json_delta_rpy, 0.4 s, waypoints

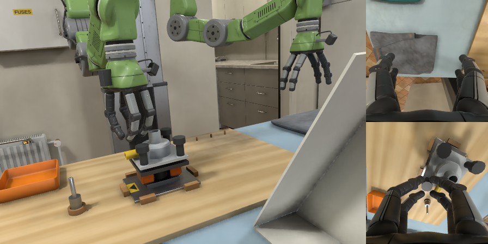R 534 -175 126, 0 0 -100, 91 41 0, 10, tips 19 -13 146, 18 13 146, -18 13 147, -18 -13 147. L 478 386 153, 0 0 -100, 0 -100 0, 126, tips 18 74 147, 18 -74 147, -18 -74 147, -18 74 147. Base. Camera 1091 -290 280, -89 38 -25, 41 91 -9

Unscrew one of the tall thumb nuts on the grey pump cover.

{"right": {"position": {"x": 0.6, "y": 0.1, "z": -8.0}, "rotation": {"roll": 0.1, "pitch": -0.2, "yaw": -54.5}, "thumb": {"thumb_x": 0.0, "thumb_y": 0.4, "thumb_z": -0.2}, "index": {"index_x": 0.0, "index_y": 0.1, "index_z": 0.0}, "middle": {"middle_x": 0.0, "middle_y": 0.1, "middle_z": 0.0}, "ring": {"ring_x": 0.0, "ring_y": -0.1, "ring_z": 0.0}}, "left": {"position": {"x": 0.2, "y": 0.0, "z": -0.1}, "rotation": {"roll": 0.1, "pitch": 0.0, "yaw": 0.0}}}
